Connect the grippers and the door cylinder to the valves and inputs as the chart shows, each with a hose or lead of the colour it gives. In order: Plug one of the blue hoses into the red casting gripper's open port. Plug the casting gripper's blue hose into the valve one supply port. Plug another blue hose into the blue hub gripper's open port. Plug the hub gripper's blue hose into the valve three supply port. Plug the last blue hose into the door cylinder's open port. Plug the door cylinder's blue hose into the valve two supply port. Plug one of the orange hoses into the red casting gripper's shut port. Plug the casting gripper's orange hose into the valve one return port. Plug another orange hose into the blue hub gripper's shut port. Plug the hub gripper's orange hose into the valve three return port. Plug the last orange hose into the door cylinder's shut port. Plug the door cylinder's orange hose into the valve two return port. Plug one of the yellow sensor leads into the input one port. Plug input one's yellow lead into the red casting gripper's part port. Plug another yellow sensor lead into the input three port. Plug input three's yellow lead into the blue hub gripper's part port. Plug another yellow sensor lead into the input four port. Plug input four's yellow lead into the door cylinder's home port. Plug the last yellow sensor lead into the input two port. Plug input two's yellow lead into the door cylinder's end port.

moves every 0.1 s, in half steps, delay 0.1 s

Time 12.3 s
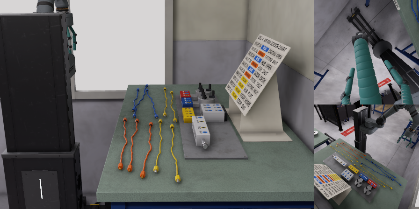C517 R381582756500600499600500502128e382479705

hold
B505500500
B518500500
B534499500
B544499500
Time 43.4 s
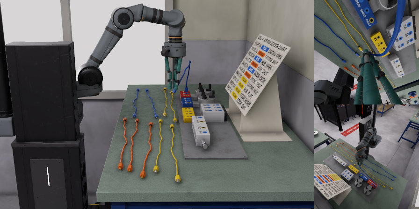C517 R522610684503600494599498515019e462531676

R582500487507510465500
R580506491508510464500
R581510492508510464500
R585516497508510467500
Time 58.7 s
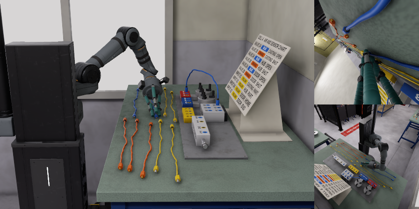C517 R497640678512545412492589545019e465557720

R508444521508508494500
R514440532513514488500
R516452533518520484500
R516466528520522480500
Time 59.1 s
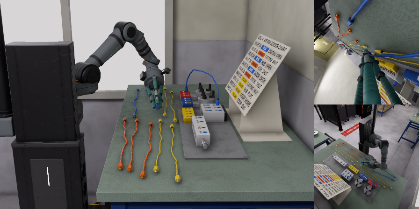C517 R500627684509552415501585553019e462549716

R516474525522522479500
R515478527522522479500
R515482527523522481500
R515484527523524481500
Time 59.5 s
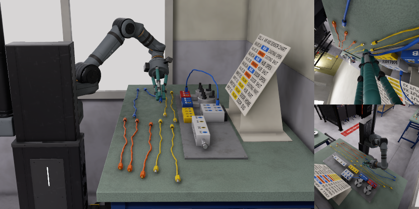C517 R503622690504565424524573564019e461545711

R515484527523522481500
R515486527523522481500
R513488528522522479500
R513490528523522481500
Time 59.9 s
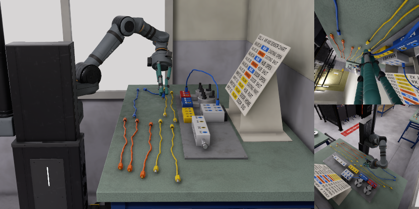C517 R506619695502575434543559569019e461543709

R513490528523522481500
R513488525523522481500
R513490525523522481500
R512492526525522479500
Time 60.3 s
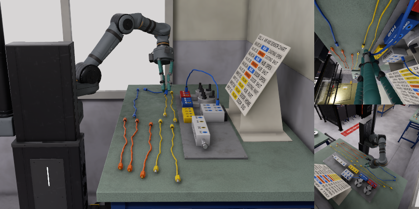C517 R509617701504585448563539568019e460540705

R509492526523522478500
R509492526523522481500
R510492527523522481500
R512494526523522481500
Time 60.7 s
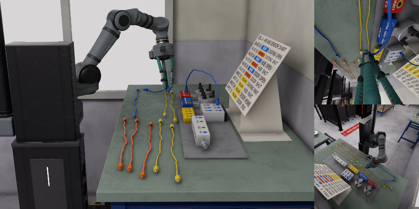C517 R511615707510592462578516560019e456536701

R511496525523522481500
R511496525525522479500
R511496525523522478500
R511496525522522479500
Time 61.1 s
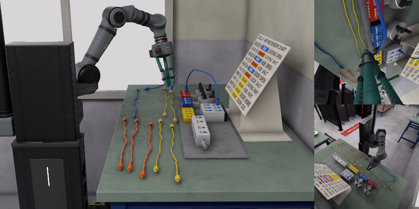C517 R514614712519595476588494546019e451532698

R513498525523522481500
R515500524523522481500
R515500521523522481500
R517502520525522479500
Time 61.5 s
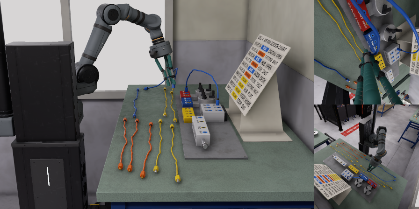C517 R517614718532594489592471525019e444528696

R525508517525522479500
R534514512521520482500
R549522506515514487500
R560530501508508491500
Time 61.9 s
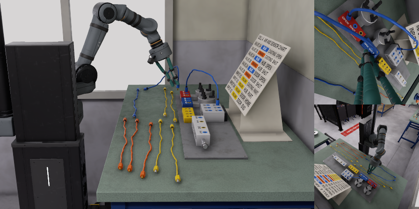C517 R522616721544590498590457506019e442528695

R556528499
R540520498
R519510499
hold
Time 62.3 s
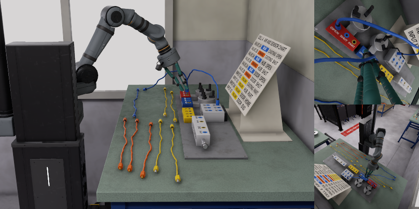C517 R534622721547588499588453501019e451532697

hold
R500500500
hold
hold
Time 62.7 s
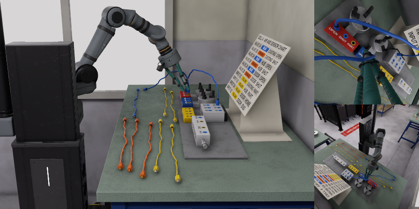C517 R534622722547588500588453501019e451532697

hold
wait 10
R500510500
R499518498500500497500
R499520498
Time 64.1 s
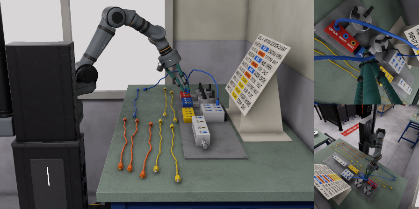C517 R534623722547588500588453501019e452532697

R498516501
R500516500
R500518500
R500512500
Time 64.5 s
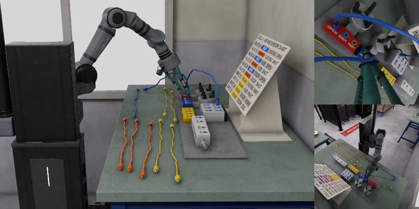C517 R534627721548588500588452501019e452533698

hold
hold
hold
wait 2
R500518500
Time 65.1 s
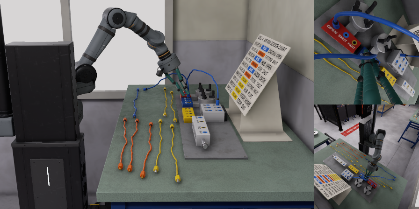C517 R534627721549587500587451501019e452533699

R498528501
R498530501
R497532500
R498530501
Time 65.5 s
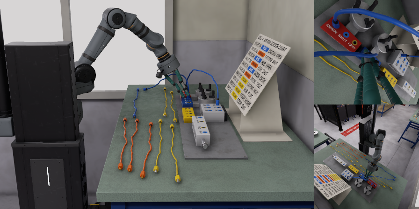C517 R534630721550587500587450501019e452534699

hold
hold
R500524500
R500514500
R500504500
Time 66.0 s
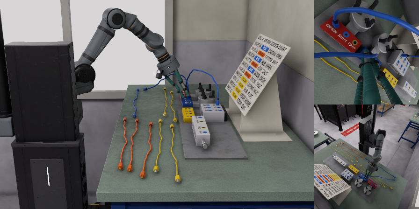C517 R534630721550586500586450501019e452534699

R500500500
R500496500
hold
hold
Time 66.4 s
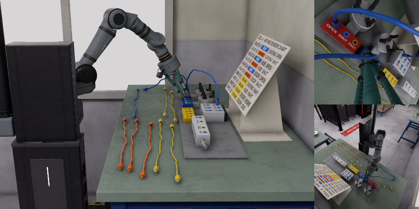C517 R534629721548588500588452501019e453534699

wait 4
R500498500
R500500500500500500510
hold
hold
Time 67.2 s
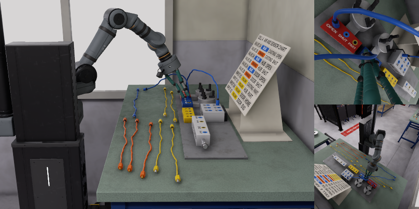C517 R534629721548588500588452501023e453534699

hold
hold
hold
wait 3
R480492500
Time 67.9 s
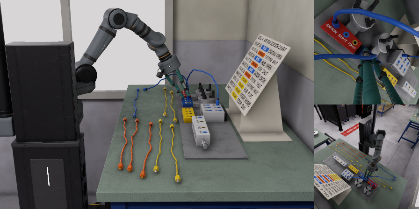C517 R534629721548588500588452501029e453534699

R457480502
R434462511504504505500
R425454520505508511500
R434458529509514518500
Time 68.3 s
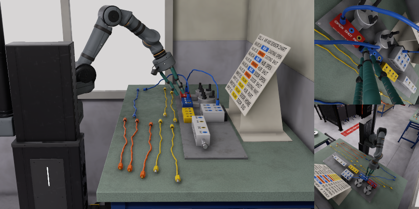C517 R523623723546589501589454498029e442529697

R444464536512518526523
R455466543514518529500
R457468549514520529500
R459474555514520529500
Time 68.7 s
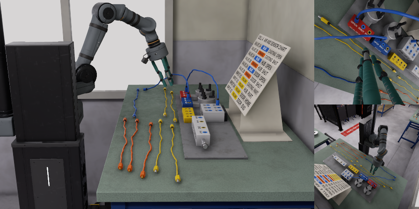C517 R511615731530595504594471483038e442528698

R462480560514518529500
R467484564514518529500
R470488564516520528500
R470492564516520528500
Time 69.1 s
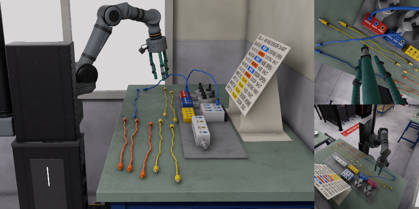C517 R503610744510599510594494467052e449533703

R471494566516518528500
R473496565516518528500
R475498563516520528500
R476502565516520528500
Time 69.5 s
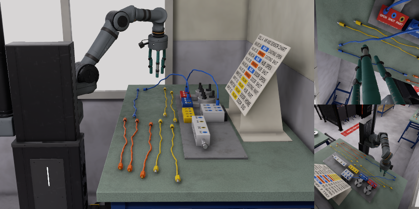C517 R497609758491597521587518453052e457540708

R476506565515518527500
R475512563515518527500
R475518561516520528500
R478524558516520528500
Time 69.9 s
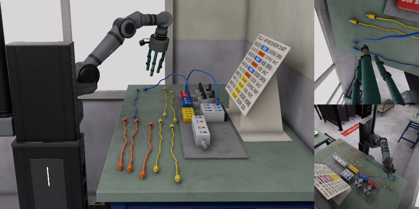C517 R492611771477592531575537445052e462547712

R480532554516520525500
R481544549516520525500
R482550543515520527500
R487556537511516519500
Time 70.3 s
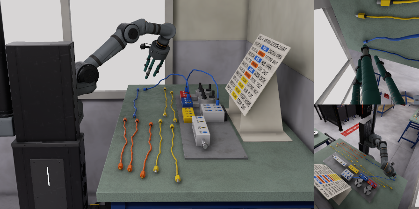C517 R487619784463580547554559440052e467555715

R488558531508510511500
R487550522505506506500
R491536514
R498518507
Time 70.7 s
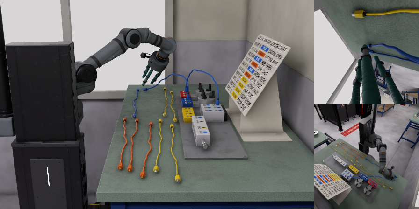C517 R484631790459575553544567440052e467559718

hold
R502502499
hold
hold
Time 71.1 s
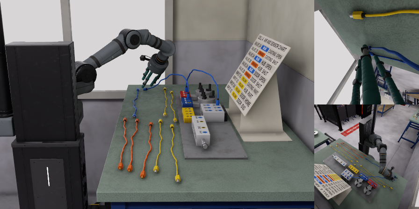C517 R484632790460575553544566440052e467559718

hold
R498512501505494504476
R497524502510488507500
R501532504509490506500
R502532509
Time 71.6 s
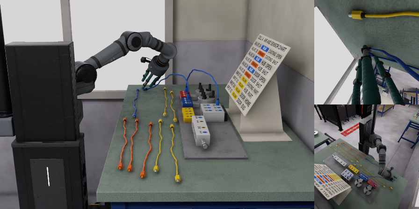C517 R483635790456572554545570444045e470563718

R498524511
R499516508
R501508504
hold
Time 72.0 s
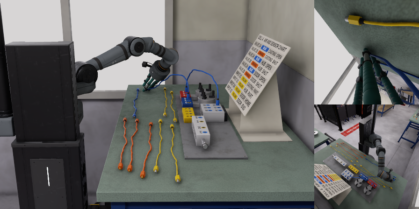C517 R483640792454570554545571446028e472569720

hold
hold
hold
R503500500504502502500
R503494498508502507473
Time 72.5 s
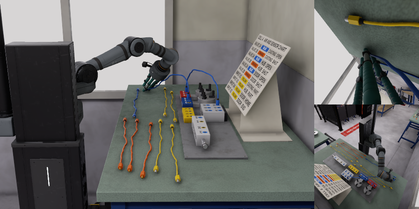C517 R483640792454570554545572446028e472569720

hold
R500498497
hold
hold
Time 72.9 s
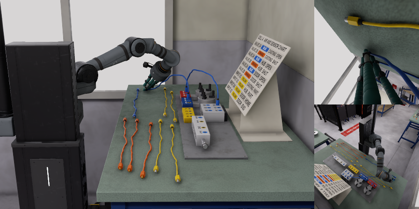C517 R483639792452567557542574448020e473569718

hold
hold
hold
hold
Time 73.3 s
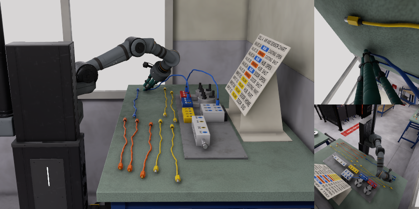C517 R483639792452567557542574448019e473569718

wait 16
R500480497
R504458492
R510438473499498496500
R516428454496494491500
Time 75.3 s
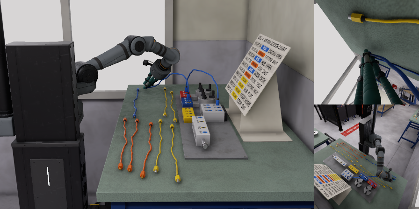C517 R484635791453567557542574448019e472566717

R525434432491490484500
R530450416489486481500
R535466405487486479500
R535478400486484478500
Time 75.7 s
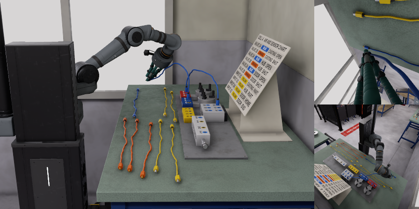C517 R490620775458576550556565448019e470552707

R536484397487484475500
R536488397487484475500
R536490397485484476500
R537492396484484475500
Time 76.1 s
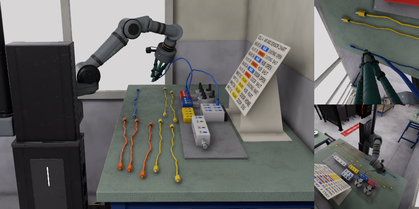C517 R497616755467586540570550449019e468544700

R537492396484484475500
R535490395485484476500
R535492395485486476500
R536492394487486475500
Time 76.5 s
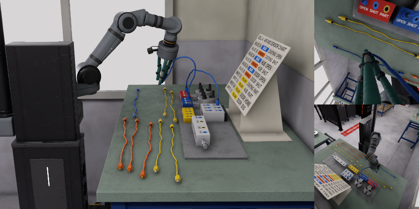C517 R505614730483595526585528455019e462535689

R535492395487484475500
R535492395485484476500
R533492396485486476500e468480474
R533492396487486475500
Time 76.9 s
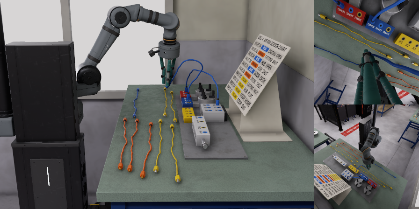C517 R513612707499599516593507464019e456529681

R531492398485486473500
R533492396484486475500
R534494398485486476500
R538494400487486475500
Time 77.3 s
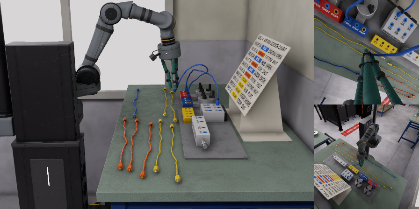C517 R520610684517598507596486475019e449526674

R549496404487486475500
R560500413487486475500
R579508435487486475500
R592514457487486475500
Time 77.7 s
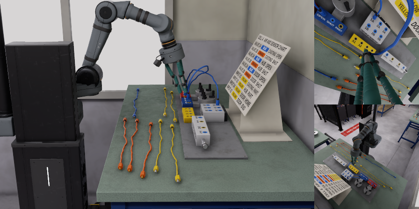C517 R532610664534594501593466488019e451526668

R602518480488488474500
R603520499489488475500
R591520505494492485500
R575518504
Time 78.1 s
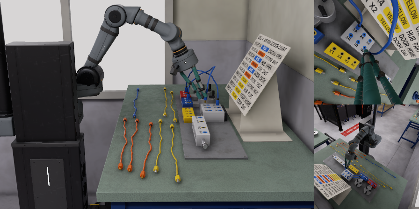C517 R551614660547588497588453499019e460529666

R556518501
R537516503
R518508504
R505502504500500497500
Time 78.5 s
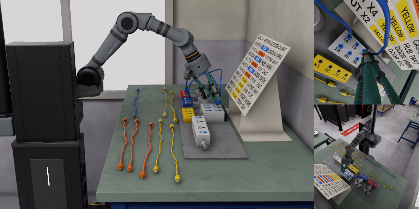C517 R564618660549587497587451501019e470536665

hold
hold
hold
hold
hold
